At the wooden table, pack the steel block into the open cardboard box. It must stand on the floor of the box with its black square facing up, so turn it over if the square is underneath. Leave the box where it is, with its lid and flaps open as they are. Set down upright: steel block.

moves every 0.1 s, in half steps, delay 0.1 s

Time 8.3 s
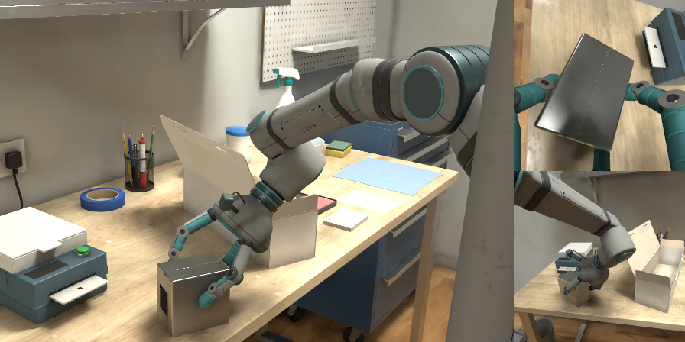C518 R473631495437571469456500590072t500434681i533518678m474521680e556530432

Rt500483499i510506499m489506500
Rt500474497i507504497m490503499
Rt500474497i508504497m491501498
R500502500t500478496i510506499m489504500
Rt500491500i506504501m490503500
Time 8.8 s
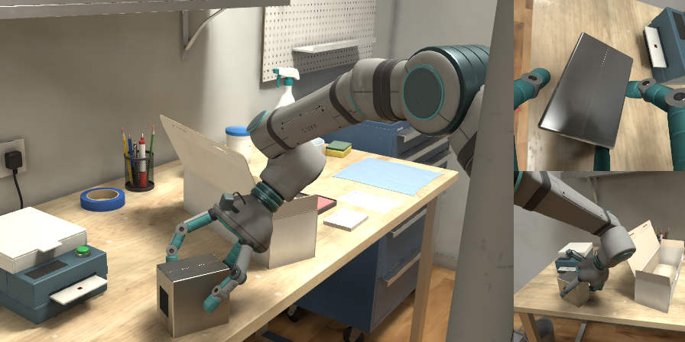C518 R474631495437571469456500590098t500413678i541522677m465526679e556530432

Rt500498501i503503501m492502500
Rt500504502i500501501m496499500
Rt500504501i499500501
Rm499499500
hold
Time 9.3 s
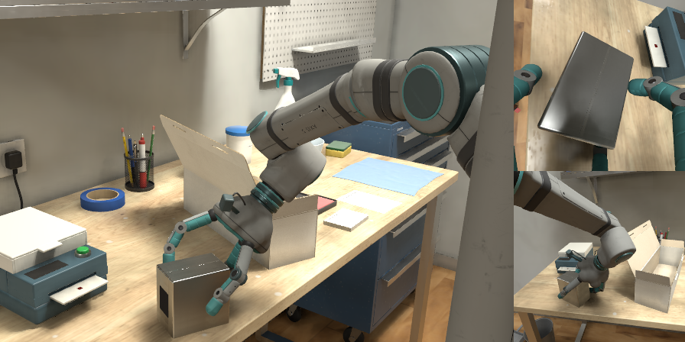C518 R474631495437571469456500590113t500408679i546527679m455527679e556530432

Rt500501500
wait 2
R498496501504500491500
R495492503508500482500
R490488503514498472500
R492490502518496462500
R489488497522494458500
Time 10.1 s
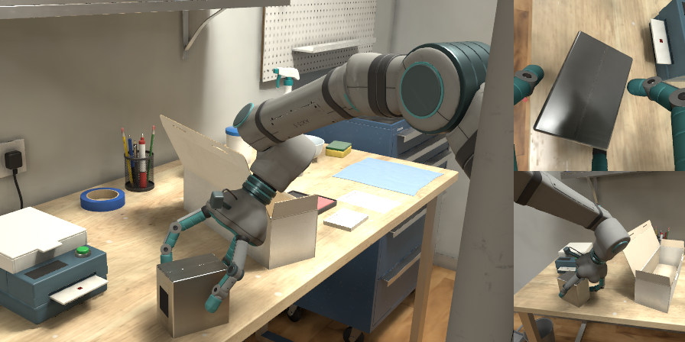C518 R473630496446580473455500590112t500409679i546526679m455527679e554529429

R490490494524494457500
R489494492524494457500
R486496492526494456500
R486496492526496456500
R486498492526498456500
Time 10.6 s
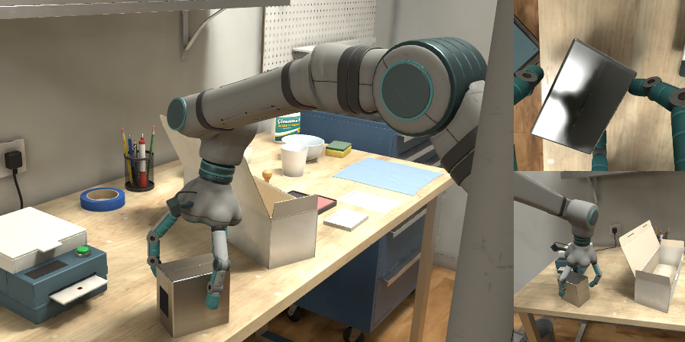C518 R472629495483598490450500587112t500409679i546526679m455527679e545528420

R486502492526500456500
R486504492526500456500
R486504492526500456500
R486504492526500456500
R488506491526500456500
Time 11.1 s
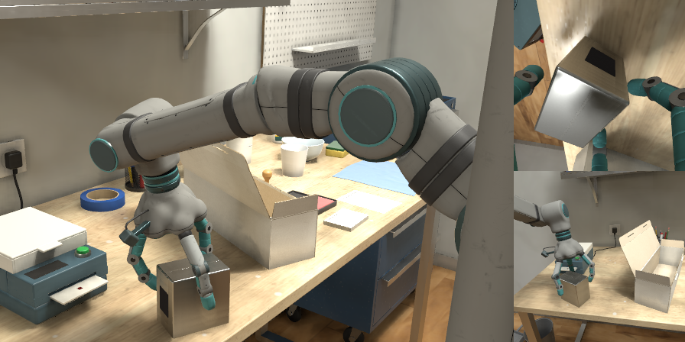C518 R469628494523596513450500587112t500409679i546526679m455527679e531535416

R491508492525500458500
R495512491522500462500
R500512491518500467500
R502512492515500473500
R502508495511500482500
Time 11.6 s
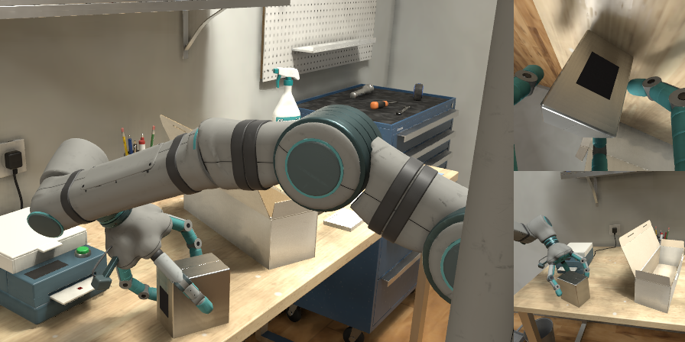C518 R468630493555578531450500587112t500409679i546526679m455527679e517548413

R501504497506500490500
hold
hold
hold
Rt500527502i490494501m510494501
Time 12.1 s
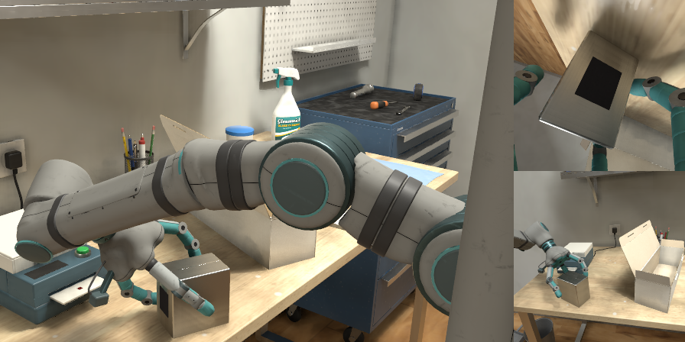C518 R469631492561571535450500587112t500409679i546526679m455527679e515552413

hold
Rt500524500i489494500m510494500
Rt500511498i488493499m511492499
Rt500511497i488493498m511492499
Rt500515495i488491497m510490498
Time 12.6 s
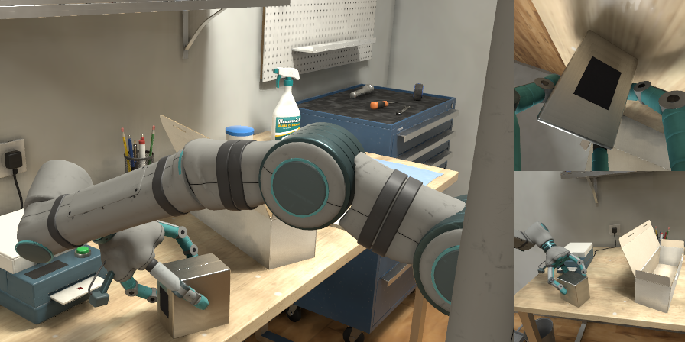C518 R469631492561571535450500587078t500434680i534521680m466522680e515552413

Rt500519496i488488496m511488497
Rt500524495i489485494m512484494
Rt500527495i490482493m511482492
hold
hold
Rt500507501i502496499m500496498
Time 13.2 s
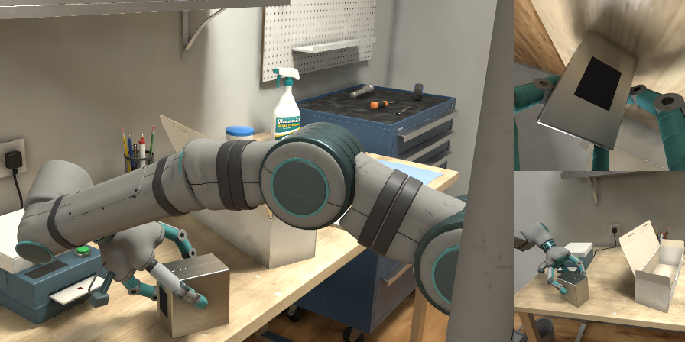C518 R469631492561571535450500587070t500435678i528520679m471520680e515552413

Rt500512502i503493499m499493498
R499496498t500517502i504490498m499490497
Rt500521500i504487498m500487497
Rt500527497i503485497m500484497
Rt500528494i501485497m501483497
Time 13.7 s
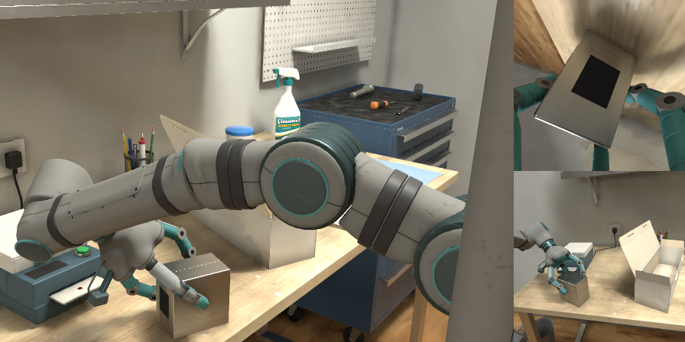C518 R469630492561571535450500587072t500434681i530519679m471520678e515552412

hold
R500496500
R500478500497500506500
R503458501492500514500
R501452502487500526500
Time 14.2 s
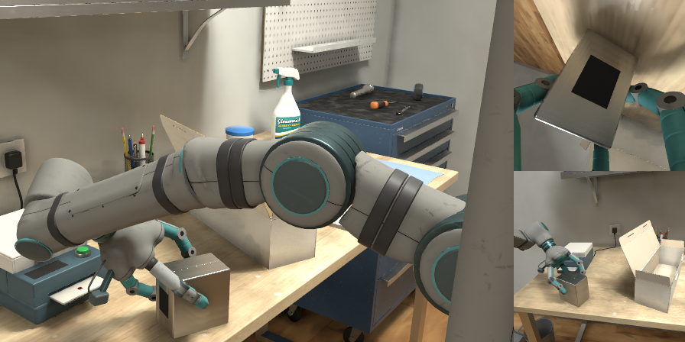C518 R469629492560572535450500587072t500434680i530519679m471520679e515551412

R500462500480502534500
R500466500477502541500
R504472503475502542500
R504478503475502542500
R503484501475502542500
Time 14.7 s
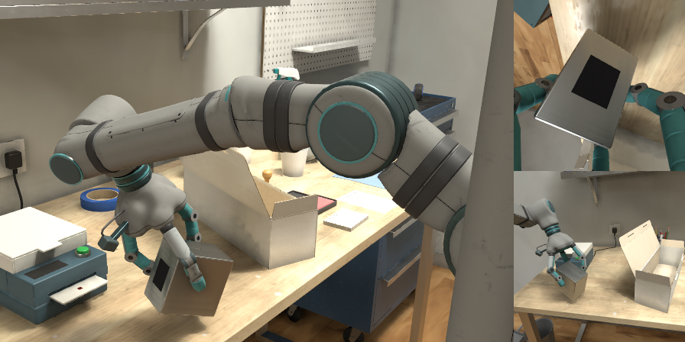C518 R468620492534592520451499587072t500434680i530519679m471520679e528536413

R503488501476502543500
R505490502476504543500
R505496502478502542500
R504500503478502542500
R505504502475502542500
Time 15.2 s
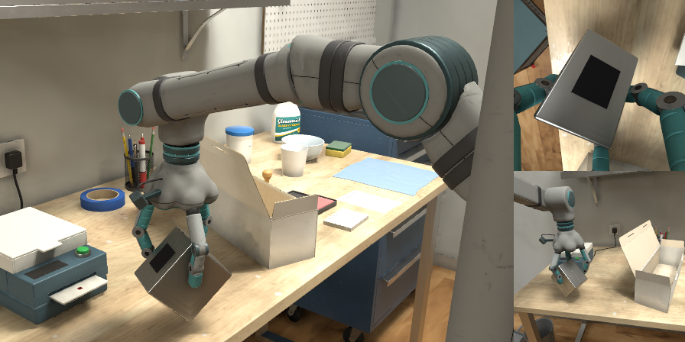C518 R468619491495600498453499588072t500434680i530519679m471520679e542526415

R505508502476502543500
R505516502478502542500
R504518503478502542500
R503520501480500539500
R503522501482500533500
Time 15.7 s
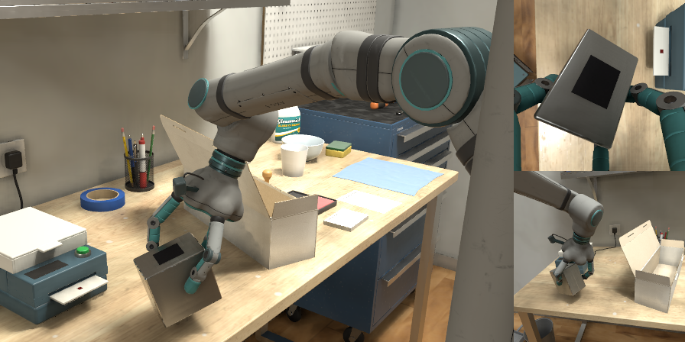C518 R467622491457588479455500589072t500434680i530519679m471520679e551525421

R503526501484502529500
R503528501488502523500
R502528499492500514500
R502528499495498507500
R502518499
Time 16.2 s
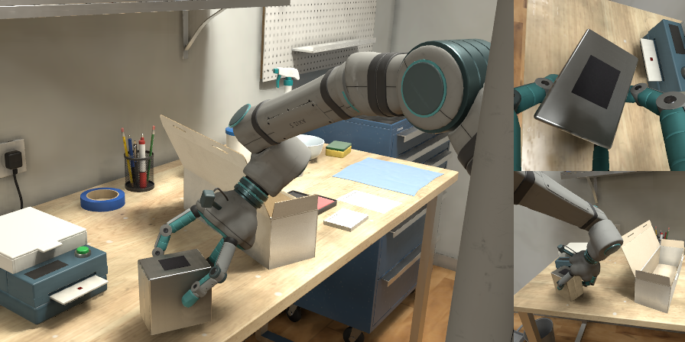C518 R467628491437572470456500590072t500434680i530519679m471520679e554529428

R502506499498500501500
hold
hold
hold
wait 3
Rt500481499i510506499m490506499
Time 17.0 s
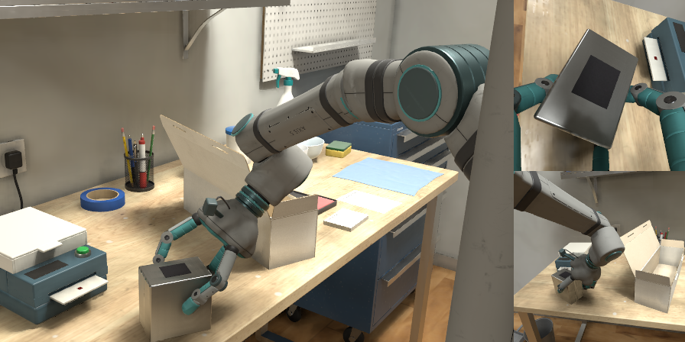C518 R467631490437571469456500590072t500434680i530519679m471520679e554530429

Rt500482499i508505498m492505498
Rt500474496i508505498
R500502500t500476495i507505500m494504500
Rt500484497i503501501m496500501
Ri501499502m498499502
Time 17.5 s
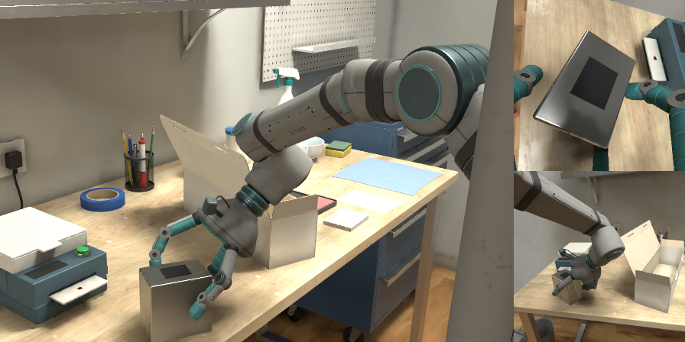C518 R467631491437571469456500590106t500404676i540525677m462525677e554530429

Rt500495500m500498501
Rt500495500
Rt500494499m500499500
Rt500493499
Rt500493499
Rt500493499
